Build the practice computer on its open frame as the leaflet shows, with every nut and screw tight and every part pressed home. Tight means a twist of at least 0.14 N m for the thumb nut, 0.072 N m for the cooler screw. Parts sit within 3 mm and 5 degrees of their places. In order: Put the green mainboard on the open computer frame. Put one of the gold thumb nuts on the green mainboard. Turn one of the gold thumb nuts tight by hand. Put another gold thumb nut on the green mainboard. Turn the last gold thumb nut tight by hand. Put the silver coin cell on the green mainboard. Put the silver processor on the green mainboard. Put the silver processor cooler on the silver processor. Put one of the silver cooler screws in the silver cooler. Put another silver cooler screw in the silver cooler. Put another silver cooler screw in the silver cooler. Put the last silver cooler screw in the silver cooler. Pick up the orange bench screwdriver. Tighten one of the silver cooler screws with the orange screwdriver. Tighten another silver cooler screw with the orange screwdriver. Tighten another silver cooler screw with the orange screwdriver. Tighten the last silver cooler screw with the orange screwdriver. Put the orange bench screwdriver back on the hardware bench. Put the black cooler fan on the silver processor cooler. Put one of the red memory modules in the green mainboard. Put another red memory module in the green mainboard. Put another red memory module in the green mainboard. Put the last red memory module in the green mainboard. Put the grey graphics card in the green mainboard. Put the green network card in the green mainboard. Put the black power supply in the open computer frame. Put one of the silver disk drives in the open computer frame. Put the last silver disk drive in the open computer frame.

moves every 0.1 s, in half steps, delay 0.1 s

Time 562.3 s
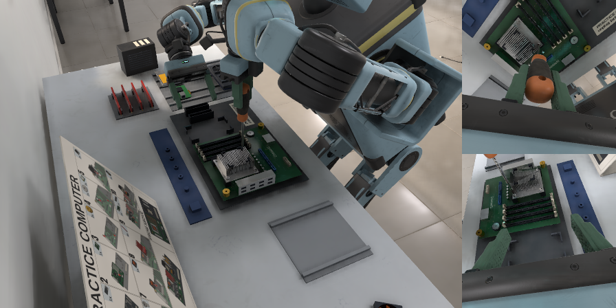C542 R469655472533557425408500460090e472637586 L499635443501600501531499595032e525572370

L500498500500410500500
L500500500500412500500e499504498
L500500500500412500500e499506498
L500500500500410500500
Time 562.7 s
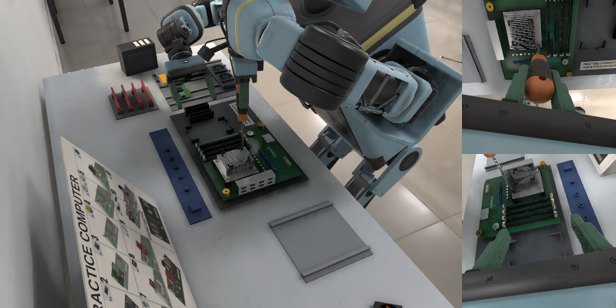C542 R469655472533557425408500460090e472637586 L499635443501600501473499596032e525573370

L500498500500408500500e500498500
L500500500500430500500e492516495
L500500500500468500500
L500500500500492500500
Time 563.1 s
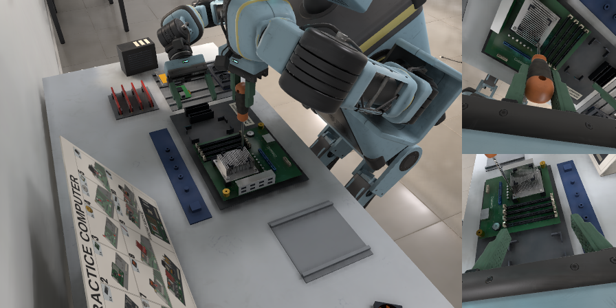C542 R469655472533557425408500460090e472637586 L499635443500600501425499566032e525574370

hold
hold
hold
hold
hold
